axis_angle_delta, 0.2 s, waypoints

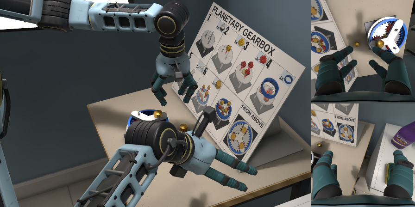R 474 -263 162, 72 15 -68, 21 -98 0, 112, tips 19 -74 127, 19 75 127, -19 74 127, -19 -74 127. L 524 18 133, -1 3 -100, -94 34 2, 43, tips 19 29 131, 19 -30 131, -19 -23 131, -19 23 131. Base. Camera 116 -762 763, 33 73 -59, 89 -46 -7

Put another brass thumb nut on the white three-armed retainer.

right position: 0.0 0.0 0.0; thumb: 0.0 0.0 0.0; index: 0.0 -0.1 0.0; middle: 0.0 0.0 0.0
left position: 2.0 -0.2 -1.5; rotation: 0.01 -0.07 1.00 32.3; gripper: 3.1; thumb: 0.0 -0.4 0.0; index: 0.0 0.7 -0.1; middle: 0.0 0.5 -0.1; ring: 0.0 -0.5 -0.1
base: 0.0 0.0 0.0
